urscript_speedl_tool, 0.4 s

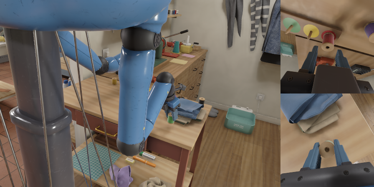R 194 530 917, 28 93 25, 66 0 -75, 34. L 46 504 1367, 13 93 35, -94 0 34, 46. Base. Camera 1419, 3 42 91, 100 -7 0

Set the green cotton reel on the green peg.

speedl(in_tool([-0.013, -0.126, -0.015, 0.05, -0.01, -0.13]), a=5) # right
rq_move(180) # right
speedl(in_tool([0.012, 0.021, -0.023, -0.01, 0.00, -0.02]), a=5) # left
rq_move(130) # left
set_base([0.000, 0.000, 0.000])
